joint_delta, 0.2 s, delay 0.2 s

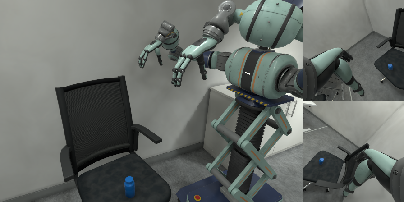R joints 88 64 -50 113 -104 100 -138, 505 -324 1122, 0 0 -100, 100 0 0, 96, tips 15 -12 123, 21 106 124, 4 106 125, -13 107 122. L joints 131 37 -101 93 92 -81 55, 579 160 1189, 0 0 -100, -100 0 0, 96, tips 15 12 123, 21 -106 124, 4 -106 125, -13 -107 122. Torso joints 329. Camera 947 678 1388, -37 -84 -41, -91 40 0

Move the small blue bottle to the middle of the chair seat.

R510497497494503505498500 L501498504493503495495500 T458
